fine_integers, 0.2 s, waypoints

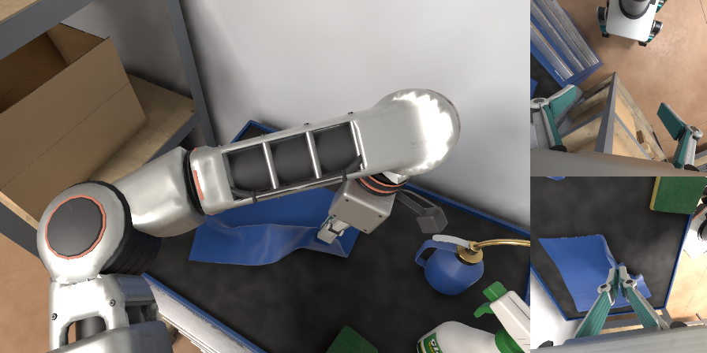R 439 -569 136, 12 20 -97, -79 61 3, 4. L 418 -18 215, 0 0 -100, 0 100 0, 144. Camera 205 -431 659, 58 -10 -81, -24 -97 -5
43917,-56871,13613,-12847,26446,1955,354,41848,-1761,21517,8,31415,-4,14400

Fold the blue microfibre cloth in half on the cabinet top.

44345,-59311,14186,-12631,26735,1662,0,41845,-1754,21512,10,31417,-5,14400
